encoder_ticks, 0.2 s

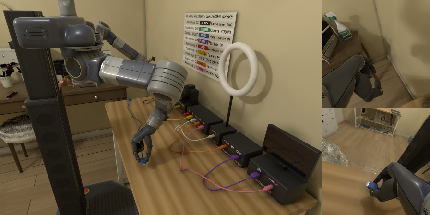R joints 42 84 -131 102 -78 85 70, 245 -274 41, -3 -39 -92, -100 9 0, 6, tips 16 31 125, 16 59 126, 6 45 63, -10 43 56, -22 42 51. L joints 72 98 -127 91 -129 60 -37, 457 543 102, 32 3 -95, 9 -100 0, 9, tips 17 -30 107, 17 -65 108, 7 -43 74, -10 -40 66, -21 -39 60. Torso joints 581. Base. Camera 131 -900 567, 27 87 -43, 96 -29 0
2520,3009,561,3211,1163,3020,2849,6,16,31,125,16,59,126,6,45,63,-10,43,56,-22,42,51,2864,3168,601,3085,577,2733,1628,9,17,-30,107,17,-65,108,7,-43,74,-10,-40,66,-21,-39,60,581,0,0,2048

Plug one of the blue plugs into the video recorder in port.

2524,3011,559,3210,1162,3019,2842,0,19,47,120,18,44,120,6,45,63,-10,42,56,-21,41,51,2864,3168,601,3085,577,2733,1628,10,18,-29,106,17,-64,108,7,-43,74,-10,-40,66,-21,-39,60,581,0,0,2048
